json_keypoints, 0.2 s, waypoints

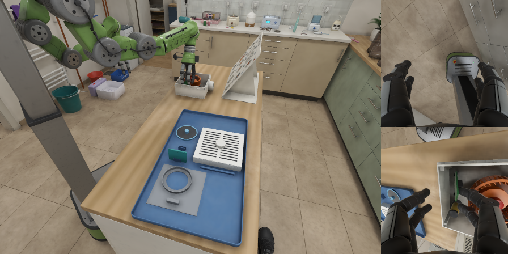R 547 -192 86, -28 -23 -93, 79 50 -36, 55, tips 18 -35 147, 18 35 147, -18 36 147, -18 -36 147. L 373 268 56, 0 0 -100, 0 -100 0, 126, tips 18 74 147, 18 -74 147, -18 -74 147, -18 74 147. Base. Camera -90 -942 581, 51 58 -64, 76 -65 1
{"right": {"points": [580.3, -164.1, 198.2, 517.8, -210.6, 99.6, 576.6, -173.1, 72.9], "thumb": [18.4, -35.3, 146.7], "index": [18.4, 35.5, 146.8], "middle": [-18.4, 35.5, 146.8], "ring": [-18.4, -35.6, 146.7]}, "left": {"points": [373.0, 268.1, 176.2, 372.8, 195.0, 56.2, 372.9, 341.1, 56.1], "thumb": [18.4, 74.0, 146.6], "index": [18.4, -74.1, 146.5], "middle": [-18.4, -74.1, 146.5], "ring": [-18.4, 74.1, 146.5]}, "base": [0.0, 0.0, 0.000]}

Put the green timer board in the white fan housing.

{"right": {"points": [584.1, -163.9, 197.2, 524.3, -207.3, 97.1, 575.8, -174.1, 73.5], "thumb": [18.4, -30.2, 146.7], "index": [18.4, 30.4, 146.8], "middle": [-18.4, 30.4, 146.8], "ring": [-18.4, -30.6, 146.7]}, "left": {"points": [372.7, 268.0, 176.2, 372.7, 195.0, 56.2, 372.7, 341.1, 56.2]}, "base": [0.0, -0.1, 0.000]}
